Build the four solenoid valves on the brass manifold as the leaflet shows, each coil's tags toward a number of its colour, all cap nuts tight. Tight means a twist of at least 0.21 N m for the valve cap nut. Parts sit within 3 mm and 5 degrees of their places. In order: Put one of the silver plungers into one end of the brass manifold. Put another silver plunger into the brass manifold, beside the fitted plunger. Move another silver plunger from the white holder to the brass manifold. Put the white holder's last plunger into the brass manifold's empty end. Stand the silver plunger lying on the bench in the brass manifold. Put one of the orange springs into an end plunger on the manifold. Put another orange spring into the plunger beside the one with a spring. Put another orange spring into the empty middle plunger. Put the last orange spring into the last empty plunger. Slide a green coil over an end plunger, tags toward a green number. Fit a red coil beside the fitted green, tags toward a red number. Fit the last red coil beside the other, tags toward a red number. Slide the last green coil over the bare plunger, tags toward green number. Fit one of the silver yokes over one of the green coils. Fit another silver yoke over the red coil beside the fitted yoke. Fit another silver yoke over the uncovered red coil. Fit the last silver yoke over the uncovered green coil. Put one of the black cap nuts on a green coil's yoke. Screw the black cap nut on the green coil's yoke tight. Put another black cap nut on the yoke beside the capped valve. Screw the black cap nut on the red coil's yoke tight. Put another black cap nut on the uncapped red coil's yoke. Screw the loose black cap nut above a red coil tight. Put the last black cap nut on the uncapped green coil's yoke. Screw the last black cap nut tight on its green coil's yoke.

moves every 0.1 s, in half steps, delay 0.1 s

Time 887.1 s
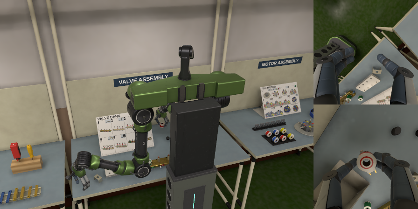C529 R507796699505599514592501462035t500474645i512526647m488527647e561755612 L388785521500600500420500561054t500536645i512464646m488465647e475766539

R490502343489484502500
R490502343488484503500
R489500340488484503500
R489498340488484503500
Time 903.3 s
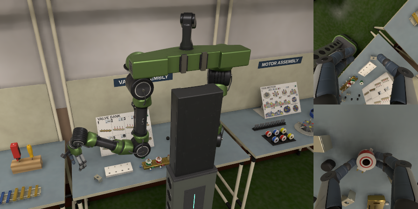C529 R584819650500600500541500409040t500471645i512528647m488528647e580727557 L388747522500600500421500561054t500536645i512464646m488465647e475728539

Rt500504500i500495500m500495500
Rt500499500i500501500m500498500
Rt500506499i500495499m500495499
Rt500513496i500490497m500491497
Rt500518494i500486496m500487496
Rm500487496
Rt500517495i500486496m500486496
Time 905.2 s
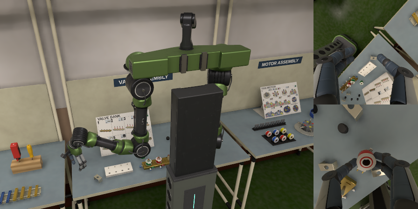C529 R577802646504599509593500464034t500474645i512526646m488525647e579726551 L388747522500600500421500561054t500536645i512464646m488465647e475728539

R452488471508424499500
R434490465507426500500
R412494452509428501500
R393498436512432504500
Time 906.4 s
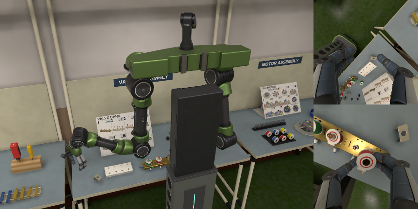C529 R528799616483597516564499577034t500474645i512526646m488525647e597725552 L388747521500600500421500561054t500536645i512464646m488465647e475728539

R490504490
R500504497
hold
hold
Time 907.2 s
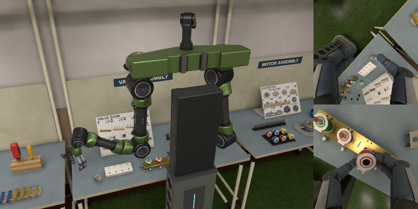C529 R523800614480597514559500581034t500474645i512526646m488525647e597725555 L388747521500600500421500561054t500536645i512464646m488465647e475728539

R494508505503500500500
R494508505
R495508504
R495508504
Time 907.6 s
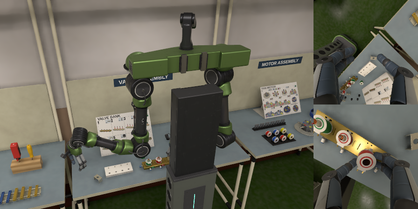C529 R522802615481597515559499581034t500474645i512526646m488525647e597725556 L388747521500600500421500561054t500536645i512464646m488465647e475728539

R494508505
R494508505501502498500
R495508507
R498510503
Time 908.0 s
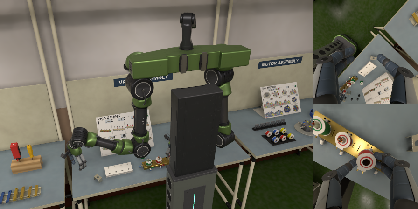C529 R521803615481597515559499580034t500474645i512526646m488525647e596726557 L388747521500600500421500561054t500536645i512464646m488465647e475728539

R502510501
R500508500
R498504503
R496504502
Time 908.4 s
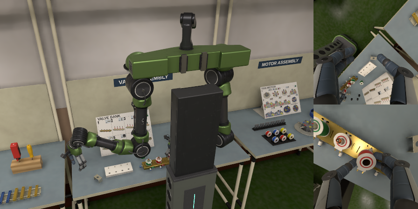C529 R520805616482597516560498580034t500474644i512526646m488525647e595726558 L388747521500600500421500561054t500536645i512464646m488465647e475728539

R494504501
R494504501498500499500
R496502502496500495500
R498500503491500489500
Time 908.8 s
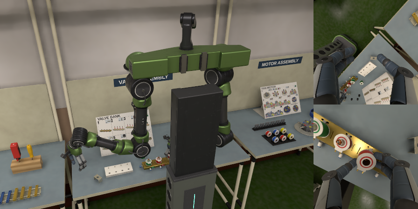C529 R519806616482597515560499580034t500474644i512526646m488525647e594726559 L388747522500600500421500561054t500536645i512464646m488465647e475728539

R498500503489500485500
R498500503487500481500
R498502503487500481500
R498504503487500481500
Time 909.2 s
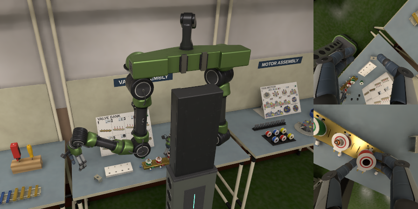C529 R519806617492599508559498580034t500474644i512526646m488525647e591727564 L388747521500600500421500561054t500536645i512464646m488465647e475728539

R499506502487500483500
R500510500
R501512498
R501512498
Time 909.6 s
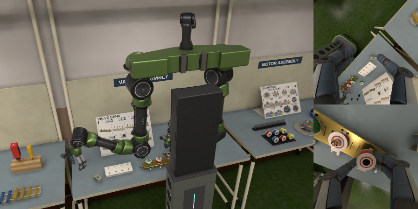C529 R519808617500600502559498580034t500474644i512526646m488525647e586728569 L388747522500600500421500561054t500536645i512464646m488465647e475728539

R503512500
R503512500
R503512500
R501512498
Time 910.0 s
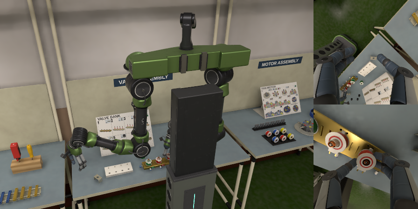C529 R519810617500600502559498580034t500474644i512526646m488525647e585728570 L388747521500600500421500561054t500536645i512464646m488465647e475728539

R501512498
R502512501
R502512501
R502512501
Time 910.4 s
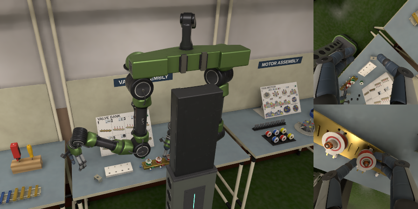C529 R519812617501600502559498580034t500474645i512526646m488525647e585728571 L388747522500600500421500561054t500536645i512464646m488465647e475728539

R501512498
hold
hold
hold
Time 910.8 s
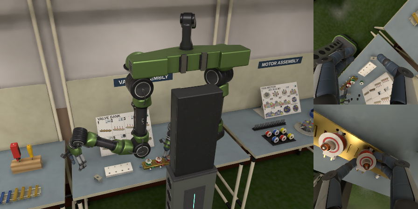C529 R518814617500600502559498580034t500474644i512526646m488525647e584728571 L388747522500600500421500561054t500536645i512464646m488465647e475728539

R503502500t500508498i500492498m500493498
Rt500501500i500499500m500499500
Rt500499500i500502500m500502500
Rt500498500i500503500m500503500
Rt500497500i500504500m500504500
Rt500492500i500508500m500509500
Rt500491500
Rt500494501
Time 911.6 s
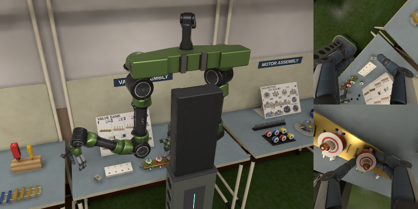C529 R519814617501600502559498580044t500469645i512531647m488530647e584728571 L388747522500600500421500561054t500536645i512464646m488465647e475728539

hold
hold
R501494498
R501488498
R502478497
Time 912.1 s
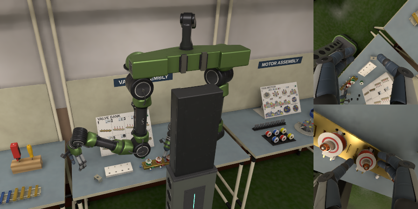C529 R518814617500600502559498580055t500463646i512536646m488536647e584728571 L388747522500600500421500561054t500536645i512464646m488465647e475728539

R502468497
R490456503500506500500
R469444510500518500500
R433448518498534499500
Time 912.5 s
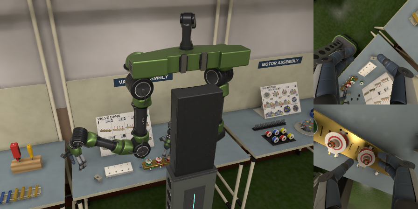C529 R518809617500600502560498580055t500463646i512536646m488536647e585728570 L388747522500600500421500561054t500536645i512464646m488465647e475728539

R391464528497552500500
R361484536499566502500
R348494541499574502500
R346506540500576503500
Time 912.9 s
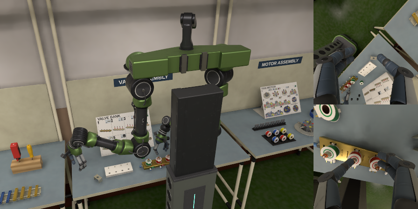C529 R498802623502600501583498556056t500463646i512536646m488536647e575728579 L388747521500600500421500561054t500536645i512464646m488465647e475728539

R349520540499572504500
R377538530499562504500
R420554519502546504500
R461554507502530504500
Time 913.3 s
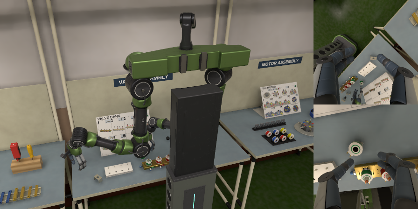C529 R475806629501600499598499521056t500463646i512536646m488536647e561725587 L388747522500600500421500561054t500536645i512464646m488465647e475728539

R487536501
R500518500
hold
hold
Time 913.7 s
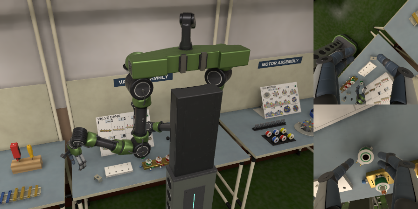C529 R470813630500600500600500508056t500463646i512536646m488536647e555723590 L388747522500600500421500561054t500536645i512464646m488465647e475728539

hold
R502512501500502500500
R502524501501504498500
R503530500
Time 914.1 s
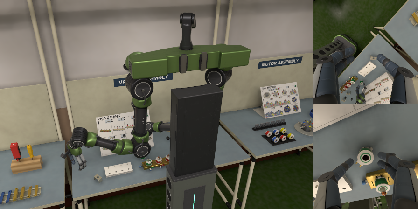C529 R470814630500600500600500508056t500463646i512536646m488536647e555723590 L388747522500600500421500561054t500536645i512464646m488465647e475728539

R502526497500502500500
R502520497
R502514497
R504508498
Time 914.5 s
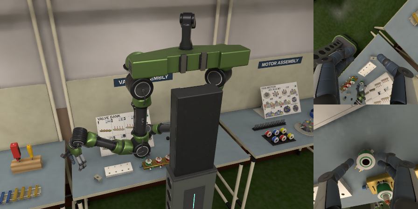C529 R470819630500600500600500506056t500463646i512536646m488536647e552721592 L388747522500600500421500561054t500536645i512464646m488465647e475728539

hold
hold
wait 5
Rt500505500i500495500m500495500
hold
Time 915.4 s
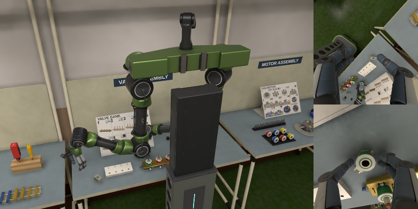C529 R470820630500600500600500506055t500463646i512536646m488536647e552721592 L388747522500600500421500561054t500536645i512464646m488465647e475728539

Rt500505500i500495500m500495500
Rt500505500i500495500m500495500
Rt500506500i500495500m500495500
Rt500506500i500495500m500495500
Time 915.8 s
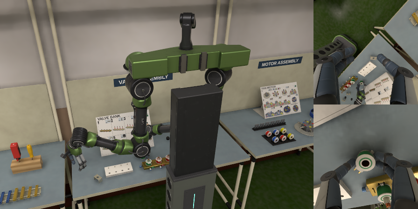C529 R470820630500600500600500506041t500470646i512529647m488529647e552721592 L388747522500600500421500561054t500536645i512464646m488465647e475728539

Rt500500499i500495500m500495500
Rt500499500i500495500m500499500
Rt500508498i500496499m500495499
Rt500516496i500493498m500492498
Rt500521493i500489496m500487496
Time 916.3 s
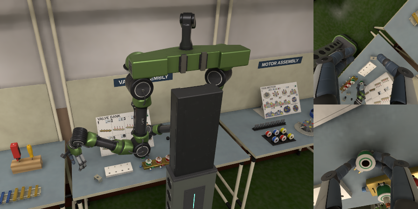C529 R470820630500600500600500506038t500471646i512525647m488526647e552721592 L388747522500600500421500561054t500536645i512464646m488465647e475728539

Rt500518494i500487496
Ri500486496m500485496
hold
R503492500
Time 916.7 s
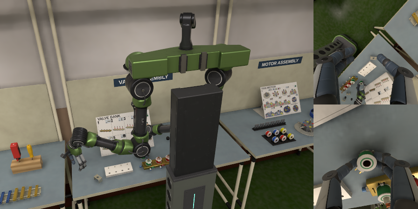C529 R470820630500600500600500506035t500474645i512526646m488527647e552721592 L388747522500600500421500561054t500536645i512464646m488465647e475728539

R503482500
R507462497502496501500
R513434495504486501500
R537414492507472500500
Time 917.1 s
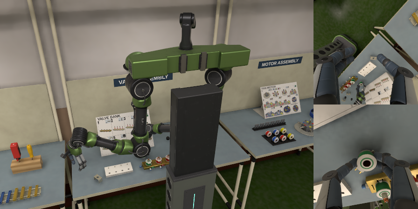C529 R470816630500600500600500507035t500474645i512526646m488527647e554722591 L388747522500600500421500561054t500536645i512464646m488465647e475728539

R573406488509458501500
R609422485510448503500
R634448480512440504500
R650474479514436505500
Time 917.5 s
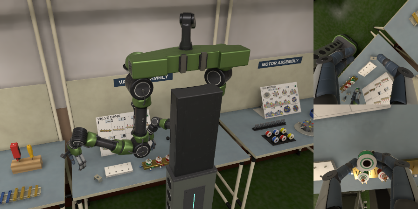C529 R483801628498600506595500532035t500474645i512526646m488527647e568727583 L388747522500600500421500561054t500536645i512464646m488465647e475728539

R657488480513432507500
R660496479511432508500
R660500479510432510500
R655502476509436509500
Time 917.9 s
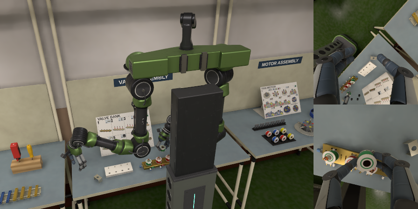C529 R511799625489599512574500567035t500474645i512526646m488527647e586728570 L388747522500600500421500561054t500536645i512464646m488465647e475728539

R651500475507442507500
R632500477505452506500
R609502482504464505500
R575504487502476504500
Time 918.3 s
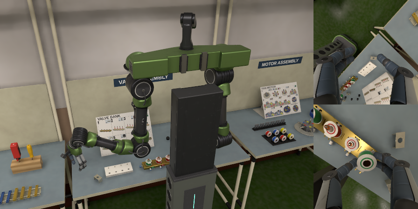C529 R536798621479597511547500588035t500474645i512526646m488527647e591726555 L388747521500600500421500561054t500536645i512464646m488465647e475728539

R542506496
R518508498
hold
R502504501500500497500
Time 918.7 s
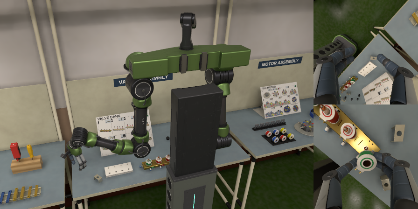C529 R543800620477597510540500591035t500474645i512526646m488527647e590725551 L388747521500600500421500561054t500536645i512464646m488465647e475728539

hold
hold
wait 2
R499500502
R495504504
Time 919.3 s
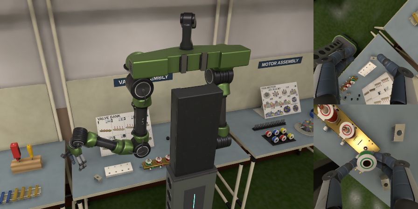C529 R543800620478597510541500591035t500474645i512526646m488527647e590725551 L388747521500600500421500561054t500536645i512464646m488465647e475728539

R492506504
R490506503501498498500
R490506503
R490506503
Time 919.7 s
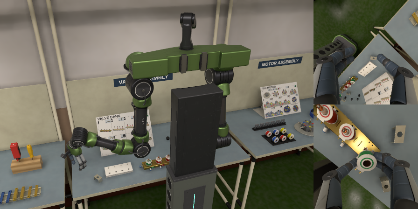C529 R541801621479597510540499592035t500474645i512526646m488527647e590726553 L388747522500600500421500561054t500536645i512464646m488465647e475728539

R491506506502498501500t500516496m500484495
R491506506
R492506504
R490508503501500498500
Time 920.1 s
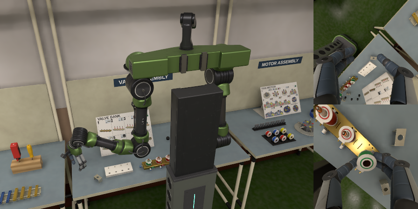C529 R540802622479597510539499592035t500474645i512526646m488526647e590726555 L388747521500600500421500561054t500536645i512464646m488465647e475728539

R492508504
R495508504
R499508502
R499506502
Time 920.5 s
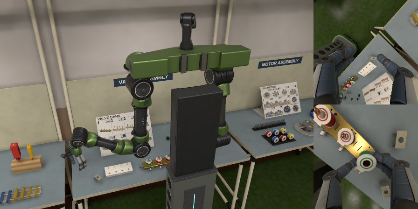C529 R538804623479597511539498592035t500474645i512526646m488526646e590726556 L388747522500600500421500561054t500536645i512464646m488465647e475728539

R499504502
R496502502
R496504499500498500500
R494504498500498497500
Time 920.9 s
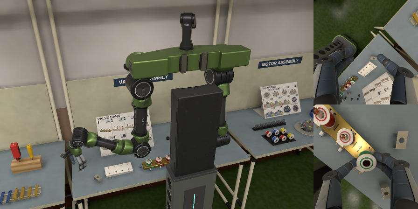C529 R538805623479597511539498592034t500474645i512526646m488526646e589726557 L388747521500600500421500561054t500536645i512464646m488465647e475728539

R494504498497500493500
R494504501495500489500
R496502502492500484500
R498502503491500481500
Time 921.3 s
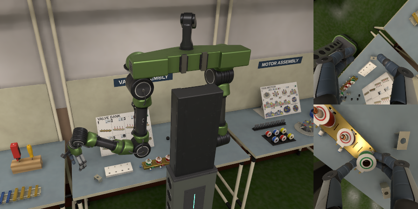C529 R537805623483598509539498592035t500474645i512526646m488526646e589727559 L388747521500600500421500561054t500536645i512464646m488465647e475728539

R498504503491500479500
R499504502491500479500
R497506500491500479500
R500508500
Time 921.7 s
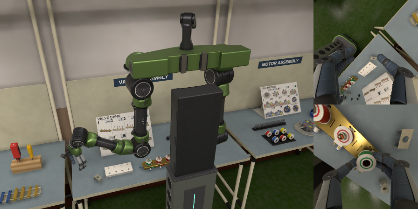C529 R536806623495600504538498592035t500474645i512525646m488526646e587728565 L388747521500600500420500561054t500536645i512464646m488465647e475728539

R500512500
R503514500
R501512498
R501512498
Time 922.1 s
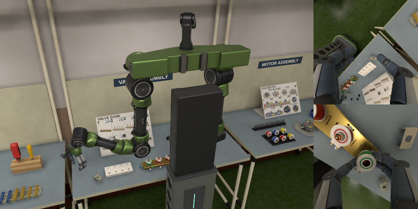C529 R536808623501600501538499592035t500474645i512525646m488526646e585728568 L388747522500600500421500561054t500536645i512464646m488465647e475728539

R501514498
R501514498
R503512500
R503512500
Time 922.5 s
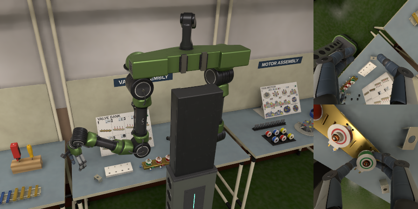C529 R536811623501600501538499592035t500474645i512525646m488526646e585728569 L388747522500600500421500561054t500536645i512464646m488465647e475728539

R501512498
R501512498
R501512498
hold
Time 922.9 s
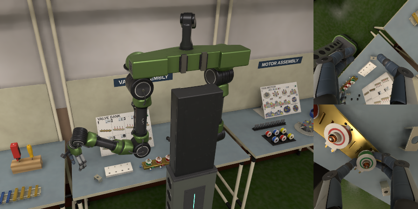C529 R536813623501600501538499592035t500474645i512525646m488526646e585728569 L388747522500600500421500561054t500536645i512464646m488465647e475728539

hold
hold
Rt500514496i500488496m500488497 L498508506t500503500i500498500m500497500
Rt500506499i500495499m500495499 L495516514t500504500i500497500m500496500
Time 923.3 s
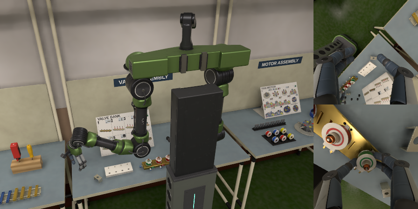C529 R536814623501600501538499592035t500474645i512525646m488526646e585728570 L388747522500600500420500561054t500536645i512464646m488465647e475728539

R501492498t500499500i500501500m500501500 L492524521501498498500
R500482500t500498500i500502500m500502500 L491528526503498500500
R500470500t500497500i500503500m500503500 L490532532
R502458501500502500500t500497500i500504500m500504500 L489538536503498500500
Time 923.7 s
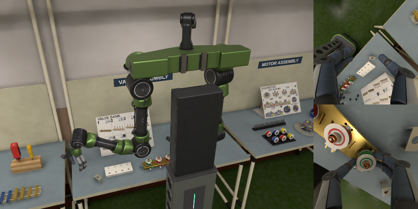C529 R536812623501600501538499592039t500471646i512527647m488528647e585728569 L386752526500600501420500560061t500540645i512462646m488462647e476728539

R505436503500514500500t500493500i500507500m500507500 L489542539503498500500
R508412506500528500500 L492544539503498500500
R517384510500546500500 L494544540
R529368511502558501500 L494544540503498500500
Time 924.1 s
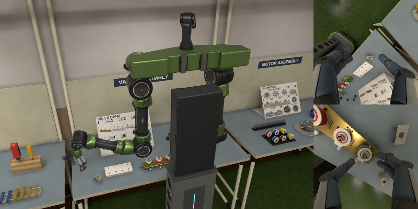C529 R537800624501600501548498588051t500465646i512533647m488534647e586728566 L384760533501600502419500559061t500540645i512462646m488461647e478728540

R543360509502570501500 L495546541
R556360503500576500500i500501500 L498550540
R569364503500578500500 L501550540
R579370510502580501500 L502548538502500501500
